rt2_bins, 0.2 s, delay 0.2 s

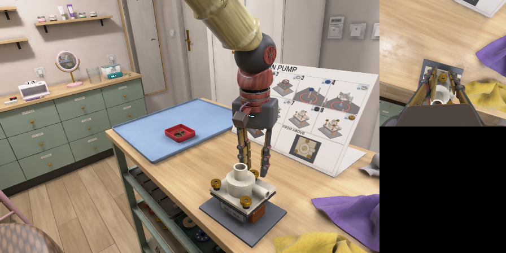R 631 -65 101, 1 0 -100, 33 -95 0, 32. Camera 209 -385 466, 54 73 -42, 77 -63 -11

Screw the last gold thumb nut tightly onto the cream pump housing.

0 127 124 128 130 128 44 221
